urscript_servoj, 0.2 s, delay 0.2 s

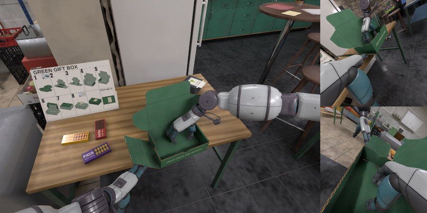R joints 84 35 -88 83 99 -47 -48, 708 -35 803, 0 0 -100, 9 100 0, 55, tips 21 21 153, 29 97 155, 6 96 154. L joints 89 71 -113 120 25 -23 47, 525 257 782, 6 -3 -100, -77 63 -7, 119, tips 24 37 141, 34 -179 117, 6 -190 125. Torso joints 508. Base. Camera 243 205 1505, 71 -20 -68, -28 -96 -1
servoj([1.4652, 0.6106, -1.5290, 1.4484, 1.7200, -0.8279, -0.8453]) # right
rq_move(137) # right
set_thumb([0.021, 0.021, 0.153]) # right
set_index([0.029, 0.097, 0.155]) # right
set_middle([0.006, 0.096, 0.154]) # right
servoj([1.5612, 1.2345, -1.9761, 2.0882, 0.4402, -0.4085, 0.8236]) # left
rq_move(0) # left
set_thumb([0.024, 0.037, 0.141]) # left
set_index([0.034, -0.179, 0.117]) # left
set_middle([0.006, -0.190, 0.125]) # left
set_torso([0.508])
set_base([0.000, 0.000, 0.0000])

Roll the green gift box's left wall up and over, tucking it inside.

servoj([1.4353, 0.6080, -1.5178, 1.4241, 1.7453, -0.8147, -0.9035]) # right
rq_move(141) # right
set_thumb([0.019, 0.022, 0.153]) # right
set_index([0.031, 0.095, 0.155]) # right
servoj([1.8799, 1.1667, -2.2554, 1.9755, 1.1581, -0.2540, 0.0988]) # left
set_thumb([0.023, 0.038, 0.140]) # left
set_index([0.042, -0.176, 0.120]) # left
set_base([0.000, 0.000, 0.0003])
